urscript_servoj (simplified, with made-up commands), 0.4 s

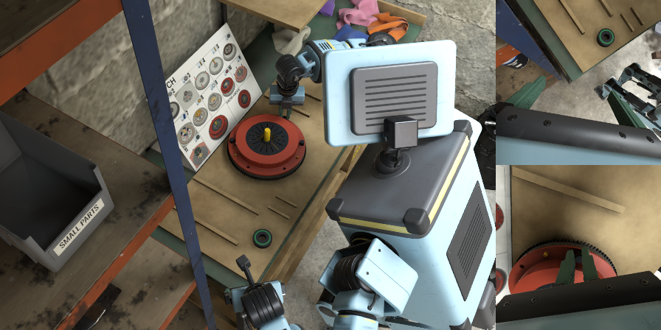R joints 134 40 -93 98 -82 92 -63, 540 -198 72, 0 0 -100, -86 -51 0, 14. L joints 149 115 -79 138 119 -93 -16, 289 398 154, 33 -35 -88, -72 -70 0, 110. Torso joints 302. Base. Camera 89 723 1237, 31 -48 -82, -84 -55 0
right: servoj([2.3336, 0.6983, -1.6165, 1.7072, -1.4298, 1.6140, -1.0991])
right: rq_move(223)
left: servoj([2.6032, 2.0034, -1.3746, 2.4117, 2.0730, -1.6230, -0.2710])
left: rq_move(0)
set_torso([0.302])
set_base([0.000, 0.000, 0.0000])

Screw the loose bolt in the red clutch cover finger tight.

right: servoj([2.3350, 0.7042, -1.6203, 1.7188, -1.4310, 1.6097, -0.7719])
right: rq_move(255)
set_base([0.000, 0.000, -0.0001])
